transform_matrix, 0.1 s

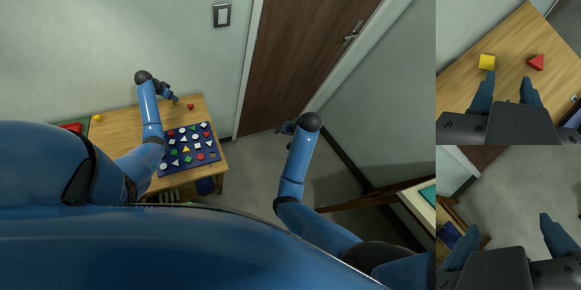R 586 -214 880, 43 0 -90, 0 -100 0, 94. L 672 440 880, 48 -18 -86, -35 -94 0, 40. Base. Camera 95 18 1486, 48 13 -87, 25 -97 0
right matrix: 0.901 -0.002 0.433 0.586 0.000 -1.000 -0.005 -0.214 0.433 0.004 -0.901 0.880; gripper: 0.094
left matrix: 0.803 -0.348 0.483 0.672 -0.298 -0.937 -0.181 0.440 0.516 0.001 -0.857 0.880; gripper: 0.040
base: 0.000 0.000 0.000

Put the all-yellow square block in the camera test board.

right matrix: 0.901 -0.002 0.433 0.586 0.000 -1.000 -0.004 -0.215 0.433 0.004 -0.901 0.880
left matrix: 0.803 -0.349 0.483 0.685 -0.298 -0.937 -0.181 0.447 0.516 0.001 -0.857 0.874; gripper: 0.043
